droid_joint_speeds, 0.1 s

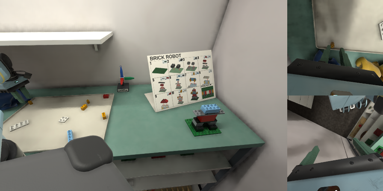R joints 34 120 48 122 -36 108 -126, 270 -310 326, 0 0 -100, 0 100 0, 110. L joints 115 106 -80 33 88 -94 60, 74 882 53, -1 0 -100, -73 -69 1, 30. Torso joints 340. Base. Head 45 35. Camera 198 62 418, 58 58 -57, 71 -71 0

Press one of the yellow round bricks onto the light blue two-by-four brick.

[0.00, 0.00, 0.00, 0.00, 0.00, 0.00, 0.00, 0.00, -0.31, -0.50, 0.55, -1.03, -0.26, -0.02, 0.03, 0.73, 0.000, 0.000, 0.000, 0.00, 0.00, 0.00]
